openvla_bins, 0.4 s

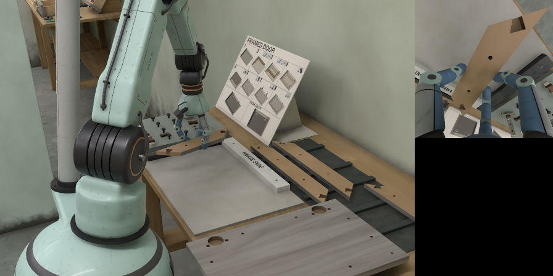R -33 6 1497, 6 91 41, -56 -31 77, 46, tips 0 -43 147, 16 18 143, -19 18 143. Base. Camera 699, -5 -91 -41

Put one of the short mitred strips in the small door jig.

109 123 150 131 156 140 56 128 128 128 129 127 127 128 128 128 128 128 128
